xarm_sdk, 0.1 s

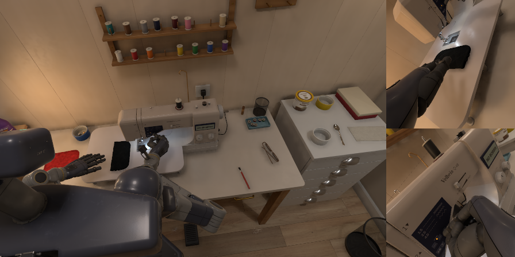R 495 -203 929, 90 36 -24, 37 -93 0, 0, tips 21 43 80, 18 44 123, 6 43 74, -10 40 66, -22 39 59. L 364 123 842, 15 -7 -99, -70 70 -15, 29, tips 56 -104 74, 27 -144 97, 4 -153 101, -18 -145 98, -40 -123 85. Base. Camera -173 -343 1749, 64 -5 -77, -12 -99 -4
right.set_servo_cartesian([495.0, -203.4, 928.6, 179.2, -76.0, 22.3])
right.set_gripper_position(0)
right.move_thumb(21.1, 43.3, 80.5)
right.move_index(17.8, 44.4, 123.3)
right.move_middle(5.8, 43.1, 74.1)
right.move_ring(-9.9, 40.0, 66.2)
right.move_little(-22.3, 38.7, 59.4)
left.set_servo_cartesian([363.7, 123.3, 842.1, -171.1, 3.0, -134.3])
left.set_gripper_position(260)
left.move_thumb(55.7, -104.0, 74.2)
left.move_index(26.7, -143.7, 97.0)
left.move_middle(4.4, -153.2, 101.5)
left.move_ring(-17.5, -145.0, 97.6)
left.move_little(-39.7, -122.6, 85.2)
base.move(0.0, 0.0, 0.0)

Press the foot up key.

right.set_servo_cartesian([489.1, -202.8, 928.9, 179.2, -76.1, 22.3])
right.move_thumb(20.9, 43.7, 80.5)
right.move_index(16.8, 49.4, 125.3)
right.move_middle(5.7, 43.1, 74.1)
right.move_ring(-9.9, 40.0, 66.1)
right.move_little(-22.3, 38.7, 59.3)
left.set_servo_cartesian([363.6, 123.2, 842.3, -171.1, 3.0, -134.3])
left.set_gripper_position(259)
left.move_thumb(55.8, -104.2, 74.3)
left.move_index(26.9, -143.2, 97.6)
left.move_middle(4.4, -153.2, 101.4)
left.move_ring(-17.7, -144.6, 97.9)
left.move_little(-39.7, -122.5, 85.3)
base.move(0.1, 0.0, 0.0)
